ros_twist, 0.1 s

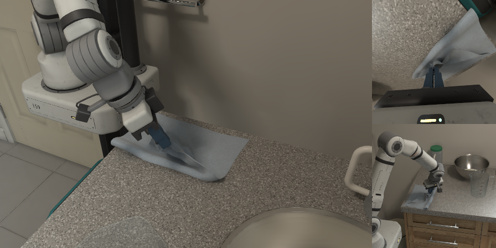R 283 453 59, -29 36 -89, -79 -62 1, 2. Camera 727 708 490, -72 -33 -61, -41 91 -1

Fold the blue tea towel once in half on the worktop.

twist: {linear: {x: -0.052, y: 0.019, z: 0.035}, angular: {x: -0.44, y: -0.36, z: 0.34}}
gripper: {position: 0.000}
